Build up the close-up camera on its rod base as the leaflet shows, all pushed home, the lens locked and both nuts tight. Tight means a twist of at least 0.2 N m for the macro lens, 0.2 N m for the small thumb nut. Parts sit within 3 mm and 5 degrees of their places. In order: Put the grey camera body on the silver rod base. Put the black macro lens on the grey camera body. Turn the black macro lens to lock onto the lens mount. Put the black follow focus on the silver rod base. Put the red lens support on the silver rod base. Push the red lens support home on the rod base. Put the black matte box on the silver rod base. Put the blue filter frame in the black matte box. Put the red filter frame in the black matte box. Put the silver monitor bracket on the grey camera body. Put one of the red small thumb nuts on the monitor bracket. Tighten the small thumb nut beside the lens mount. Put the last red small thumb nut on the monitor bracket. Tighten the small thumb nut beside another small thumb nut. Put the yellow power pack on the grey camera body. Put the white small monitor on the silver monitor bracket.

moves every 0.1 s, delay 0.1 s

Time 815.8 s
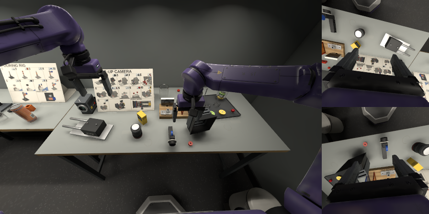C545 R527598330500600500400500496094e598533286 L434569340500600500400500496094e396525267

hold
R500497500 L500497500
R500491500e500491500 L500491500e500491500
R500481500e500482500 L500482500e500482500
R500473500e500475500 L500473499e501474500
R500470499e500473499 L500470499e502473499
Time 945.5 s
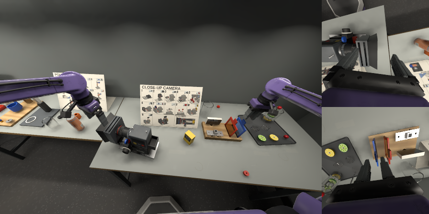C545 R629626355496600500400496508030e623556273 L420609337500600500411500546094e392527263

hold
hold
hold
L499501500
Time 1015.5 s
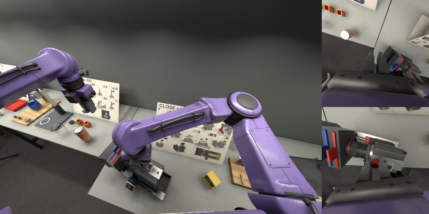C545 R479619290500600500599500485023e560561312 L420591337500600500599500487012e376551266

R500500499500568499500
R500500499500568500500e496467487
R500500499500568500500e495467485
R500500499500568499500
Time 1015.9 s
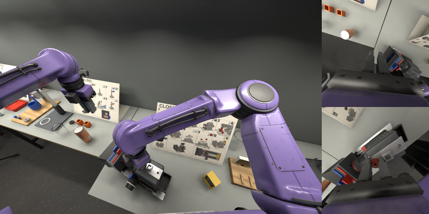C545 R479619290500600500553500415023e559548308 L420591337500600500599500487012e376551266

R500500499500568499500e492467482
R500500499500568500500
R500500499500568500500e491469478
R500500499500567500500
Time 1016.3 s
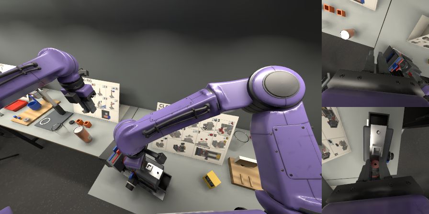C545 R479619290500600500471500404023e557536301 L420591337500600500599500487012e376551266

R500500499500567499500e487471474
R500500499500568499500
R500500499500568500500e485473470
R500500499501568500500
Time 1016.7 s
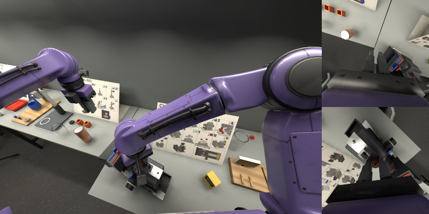C545 R479619290500600499409500459023e553525292 L420591337500600500599500487012e377551266

R500500499501564499500e484479468
R500500500500544499500
R500500500500521500500
hold
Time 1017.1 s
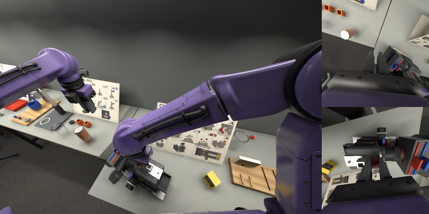C545 R479619290500600500406500534023e548517281 L420591337500600500599500487012e377551267

hold
hold
R500500500500500500510
R500500500500500500506
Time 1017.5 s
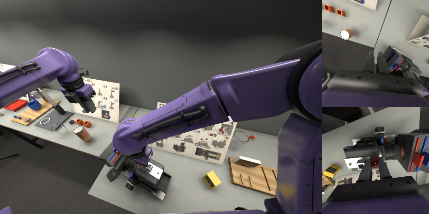C545 R479619290500600500408500538023e548516280 L420591337500600500599500487012e377551267

hold
hold
hold
hold
hold
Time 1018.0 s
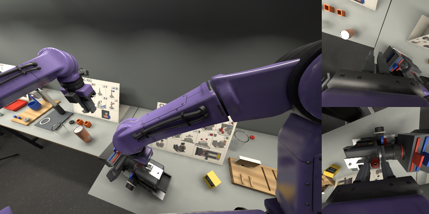C545 R479619290500600500408500539029e548516281 L420591337500600500599500487012e377551266

hold
R500498499
R500490499
R500482500500496500504
R500483500500476500500
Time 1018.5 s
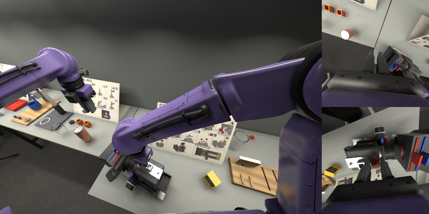C545 R479617290500600499408500538030e548516280 L420591337500600500599500487012e377551266

R500490500500454500500e515513523
R500497500500438500500e515522533
R500499501500433500500
R500500501500433500500e513529532
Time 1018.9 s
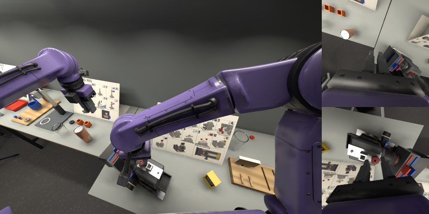C545 R479614290500600500402500482033e553520286 L420591337500600500599500487012e377551267

R500500500500433500500
R500500500500433500500e510533529
R501500500500432500500
R501500500500432500500e507535525
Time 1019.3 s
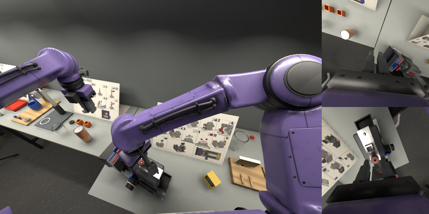C545 R479614290500600500448500414033e558530297 L420591337500600500599500487012e377551267

R500501500500432500500
R500501500500432500500e504536520
R500500500500432500500
R500500500500433500500e502537516
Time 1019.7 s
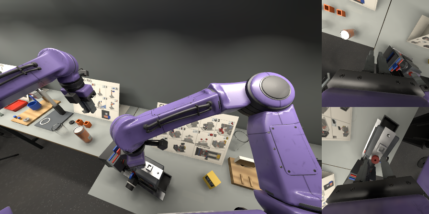C545 R479614290500600500531500405033e560543305 L420591337500600500599500487012e377551266

R500500500500433500500
R500501500500432500500e499537512
R500500500500432500500e498536510
R500500500500432500500
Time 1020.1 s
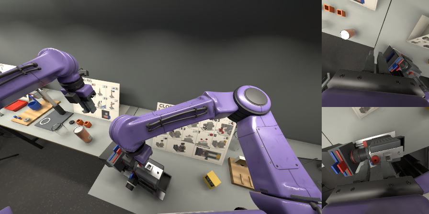C545 R479614290500600500592499461033e560555311 L420591337500600500599500487012e377551266

R500500500500433500500e495535506
R500500499500432500500
R500500499500432500500e493538503
R500500499500432500500
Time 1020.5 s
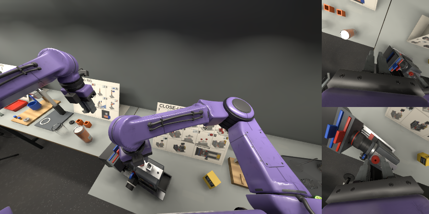C545 R479614290501600500590500544033e559568313 L420591337500600500599500487012e377551266

R500501500500432500500
R500500500500433501500e492532498
R500502500500436500500
R500508500500456500500e497520498
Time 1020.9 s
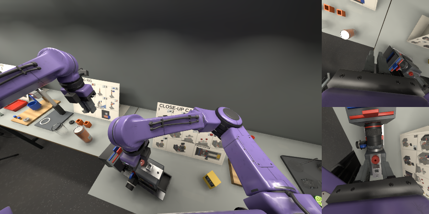C545 R479614290500600500526500597033e557580313 L420591337500600500599500487012e377551266

R500514500
R501515500500495500500
R501512499
R501507500
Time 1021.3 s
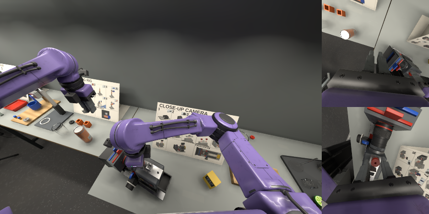C545 R479618290500600500498500600033e556587313 L420591337500600500599500487012e377551266

hold
R500500500500500500500
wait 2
R500500500
R500500500500500500467
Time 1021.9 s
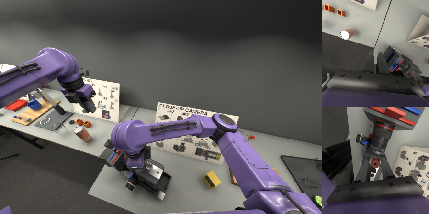C545 R479619290500600500498500600033e556588312 L420591337500600500599500487012e377551267

hold
hold
hold
R500500500500504500500
R500500500500524500500
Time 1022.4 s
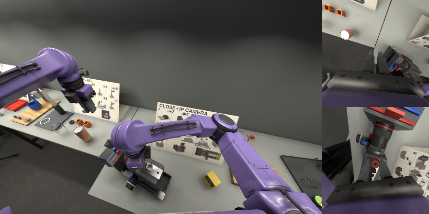C545 R479619290500600500498500600025e556588312 L420591337500600500599500487012e377551266

R500500500500546500500e506480503
R500500500500562500500
R500500500500567500500e508469503
R500500500500568500500
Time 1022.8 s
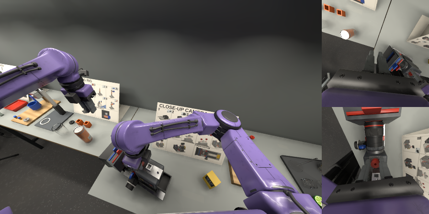C545 R479620290500600500542500591025e558582313 L420591337500600500599500487012e376551267

R500500500500568500500e506469500
R500500500500568500500
R500500500501568500500e502468497
R500500500500568499500
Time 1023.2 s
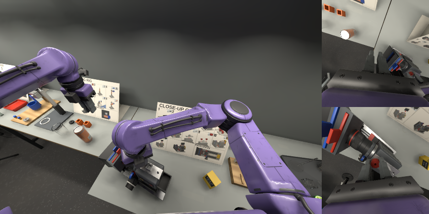C545 R479619290500600500596500527025e560570313 L420591337500600500599500487012e377551267

R500500500500568499500e500467494
R500500500500568499500
R500500499500568499500e497465490
R500500499500568499500
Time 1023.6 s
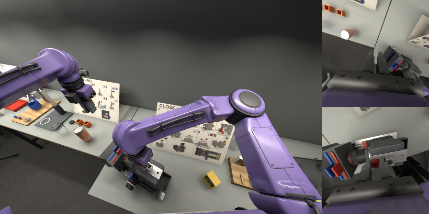C545 R479620290500600500584500445025e560558311 L420591337500600500599500487012e376551267

R500500500500567499500e496467487
R500500500500567500500
R500500500500568500500e494468484
R500500500500568499500e492467482
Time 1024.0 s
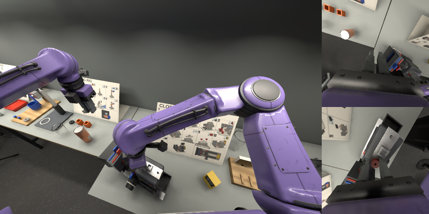C545 R479619290500600500514500401025e559545306 L420591337500600500599500487012e377551267

R500500500500568499500e490468480
R500500500500568499500
R500500500501568500500e489468475
R500500500501568499500
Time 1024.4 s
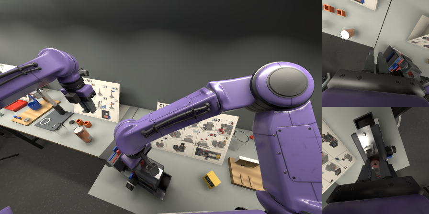C545 R479620290501600499434500425025e556533299 L420591337500600500599500487012e376551267

R500500500501567499500e486472471
R500500500501567499500
R500500500501564499500e484477469
R500500500501544500500
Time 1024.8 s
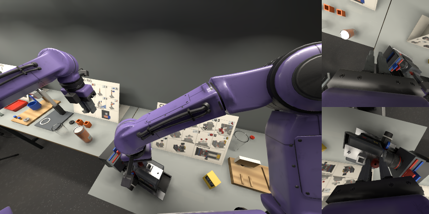C545 R479620290500600499400500500025e551522289 L420591337500600500599500487012e377551266

R500500500500522500500
hold
hold
hold
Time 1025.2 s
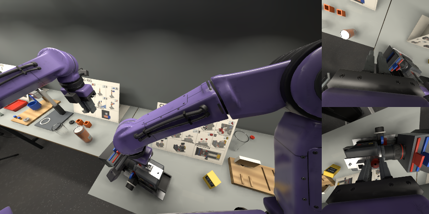C545 R479619290500600499408500539025e549518283 L420591337500600500599500487012e377551267

R500500500500499500510
R500500500500499500504
R500499500
R500490499500501500500
